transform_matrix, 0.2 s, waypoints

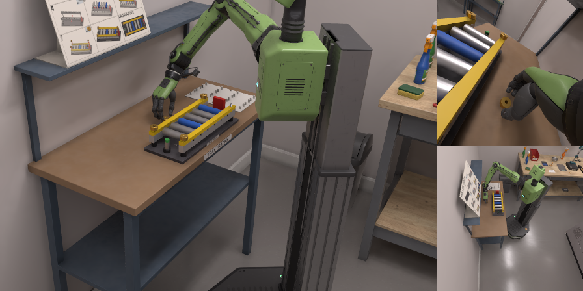R 411 -402 26, -2 6 -100, 67 74 3, 40, tips 15 19 125, 24 74 125, 6 74 125, -10 40 66. Base. Camera 405 1507 964, -9 -87 -49, -100 8 5
matrix: -0.741 0.671 -0.017 0.411 0.669 0.741 0.056 -0.402 0.051 0.030 -0.998 0.026; gripper: 0.040; thumb: 0.015 0.019 0.125; index: 0.024 0.074 0.125; middle: 0.006 0.074 0.125; ring: -0.010 0.040 0.066
base: 0.000 0.000 0.000

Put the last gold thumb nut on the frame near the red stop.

matrix: -0.691 0.723 0.005 0.412 0.723 0.691 0.004 -0.400 -0.001 0.007 -1.000 0.012; index: 0.024 0.073 0.125; middle: 0.006 0.074 0.126
